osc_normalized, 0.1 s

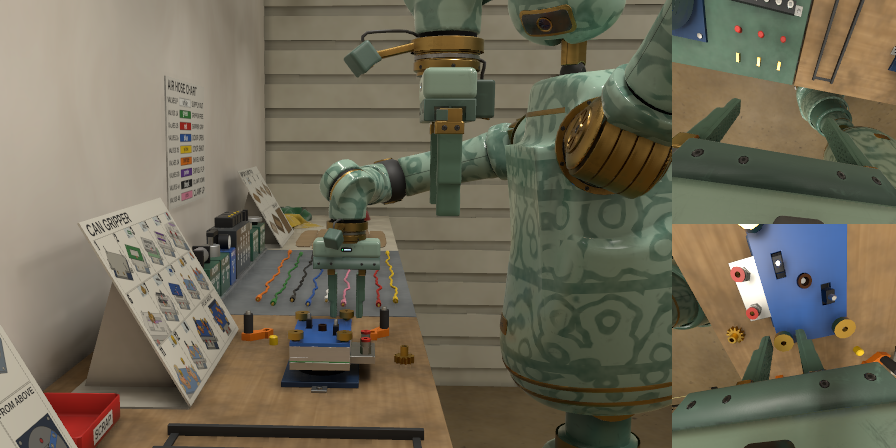R 402 -79 92, 0 1 -100, 100 3 0, 32. L 275 413 325, 0 0 -100, 0 -100 0, 110. Base. Camera 324 1140 384, 8 -99 -12, -100 -8 0

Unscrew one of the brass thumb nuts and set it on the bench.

[0.000, 0.002, -0.003, 0.001, -0.001, -0.298, 0.41, 0.000, 0.000, 0.000, 0.000, 0.000, 0.000, -1.00, 0.000, 0.000, 0.000]
